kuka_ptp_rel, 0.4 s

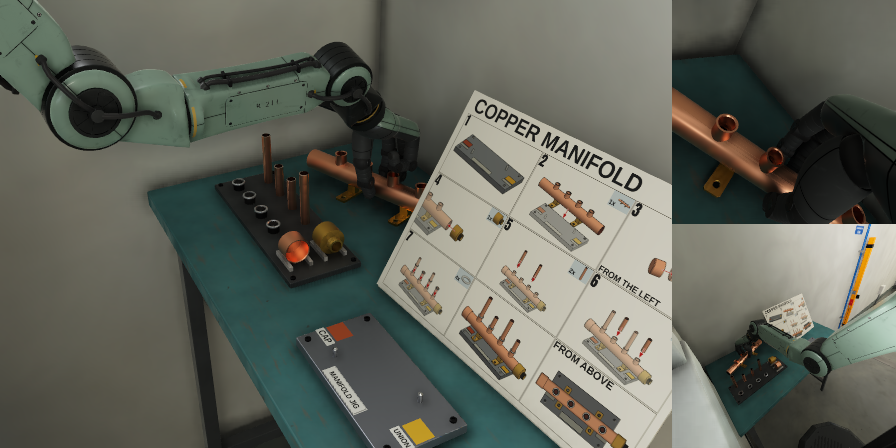R joints 24 26 64 13 -55 -23, 710 -215 41, 0 0 -100, 100 -9 0, 28, tips 20 32 148, 31 79 150, 8 79 150, -14 49 77. Torso joints 763. Base. Camera -189 -780 641, 68 49 -54, 59 -81 0

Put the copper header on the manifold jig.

PTP_REL {A1 -0.15, A2 -1.34, A3 9.82, A4 -1.71, A5 -7.89, A6 2.75}
GRIP(12.8)
SET_thumb({thumb_x 0.1, thumb_y 2.1, thumb_z -1.2})
SET_index({index_x -0.2, index_y -1.5, index_z -0.6})
SET_middle({middle_x 0.1, middle_y -1.0, middle_z -0.7})
SET_ring({ring_x 0.0, ring_y 0.6, ring_z -4.2})
